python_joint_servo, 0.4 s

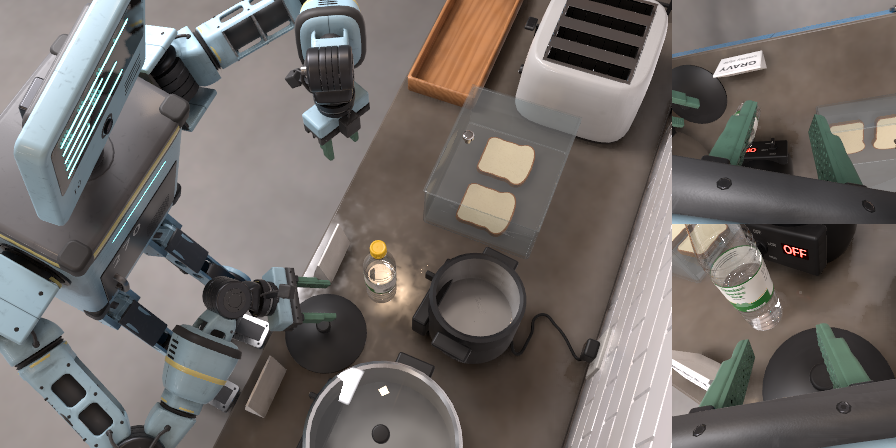R joints 75 25 -78 123 -164 71 59, 462 36 112, 65 48 -59, 58 -82 -4, 58. L joints 125 56 -77 115 -71 108 -140, 407 264 312, 0 -1 -100, 40 92 -1, 49. Torso joints 451. Camera 781 -332 1367, -26 37 -89, 90 42 -9
right.servo_j([1.318, 0.440, -1.360, 2.152, -2.856, 1.240, 1.038])
right.gripper.move(0.058)
left.servo_j([2.184, 0.978, -1.342, 2.015, -1.245, 1.879, -2.449])
left.gripper.move(0.049)
torso.move(0.451)

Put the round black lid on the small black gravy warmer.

right.servo_j([1.603, 0.401, -1.694, 2.197, -2.850, 1.426, 1.507])
right.gripper.move(0.061)
left.servo_j([2.216, 1.085, -1.310, 2.080, -1.186, 1.926, -2.470])
